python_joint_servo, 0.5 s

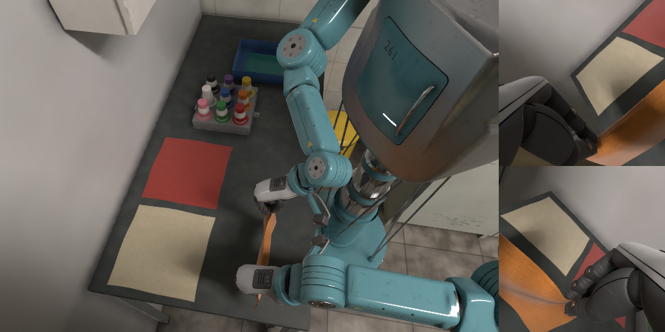R joints 55 -13 -91 68 20 -99 110, 411 84 169, -2 -3 -100, 88 -47 -1, 0, tips 16 39 126, 24 51 125, 4 50 126. L joints 30 42 -38 92 48 -54 1, 505 251 180, 1 0 -100, -88 47 -1, 0, tips 12 -34 123, 19 -40 122, 5 -46 125. Torso joints 483. Base. Camera 559 386 885, -16 -51 -84, -95 31 0
right.servo_j([0.958, -0.226, -1.586, 1.189, 0.354, -1.733, 1.918])
right.gripper.move(0.000)
right.move_thumb(0.016, 0.039, 0.126)
right.move_index(0.024, 0.051, 0.125)
right.move_middle(0.004, 0.050, 0.126)
left.servo_j([0.517, 0.725, -0.662, 1.599, 0.834, -0.941, 0.012])
left.gripper.move(0.000)
left.move_thumb(0.012, -0.034, 0.123)
left.move_index(0.019, -0.040, 0.122)
left.move_middle(0.005, -0.046, 0.125)
torso.move(0.483)
base.move(0.000, 0.000, 0.000)

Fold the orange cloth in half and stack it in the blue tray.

right.servo_j([0.948, -0.269, -1.554, 1.324, 0.356, -1.941, 1.992])
right.move_thumb(0.017, 0.065, 0.115)
right.move_index(0.020, 0.037, 0.119)
right.move_middle(0.005, 0.040, 0.122)
left.servo_j([0.457, 0.867, -0.612, 1.811, 0.903, -0.995, 0.047])
left.move_thumb(0.017, -0.052, 0.117)
left.move_index(0.019, -0.034, 0.119)
left.move_middle(0.005, -0.041, 0.121)
